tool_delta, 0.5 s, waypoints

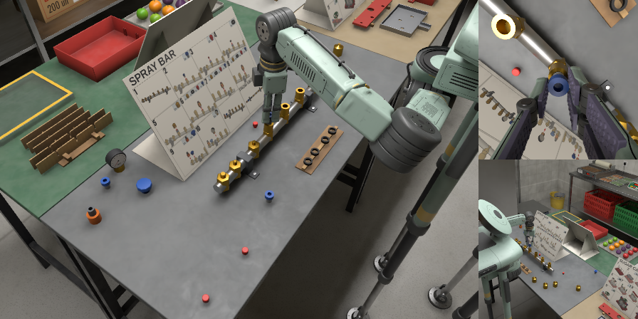R 81 704 793, 0 100 0, 16 0 -99, 21. Base. Camera 830, 0 75 67, 100 0 0

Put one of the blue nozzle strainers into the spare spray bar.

R500500513500501501496 B500500500
